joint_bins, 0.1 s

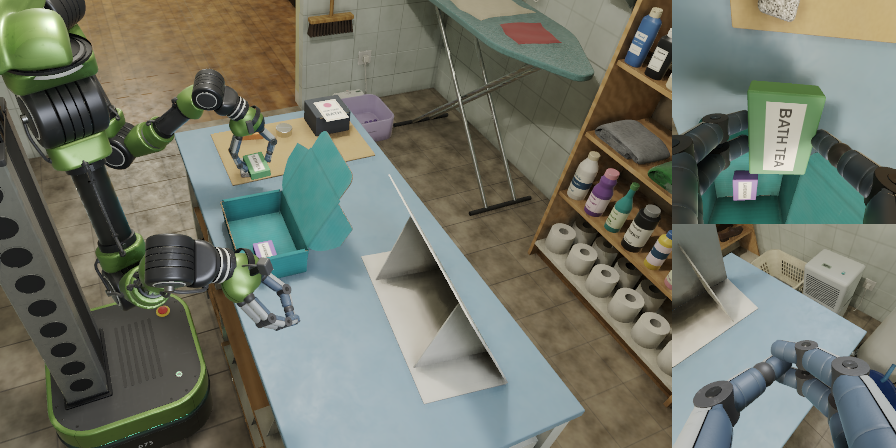R joints 72 12 133 61 -106 83, 355 -618 244, 54 -54 -65, -71 -71 0, 0, tips 0 -2 144, 12 -2 143, -12 -2 143. L joints -33 8 127 -17 -89 -151, 478 -18 127, 12 -18 -98, 99 -1 13, 48, tips 0 31 144, 12 -34 146, -12 -34 147. Torso joints 569. Base. Camera 162 -1158 1025, 32 65 -69, 92 -40 6

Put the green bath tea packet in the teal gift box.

128 128 128 128 128 128 0 128 128 128 128 128 128 128 128 128 115 134 120 119 127 138 67 128 128 128 128 128 128 128 128 128 128 128 128 128
